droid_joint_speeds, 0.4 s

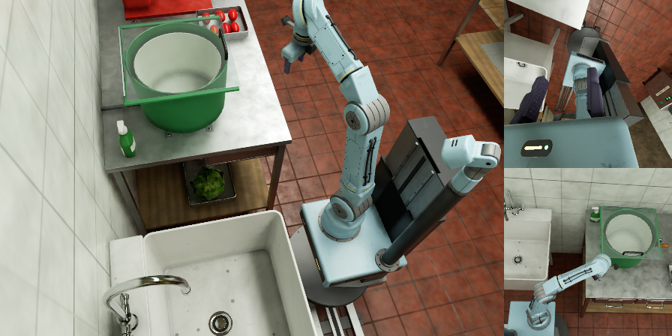R joints 61 6 -8 65 -53 134 116, 190 -364 1257, -5 -8 -100, -83 -55 8, 58. Torso joints 394. Base. Camera 606 542 2151, -16 -51 -85, -97 23 5

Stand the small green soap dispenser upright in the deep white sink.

[-0.26, -0.06, 0.19, 0.32, 0.09, -0.62, 0.12, 0.19, 0.000, 0.000, 0.000, 0.000]
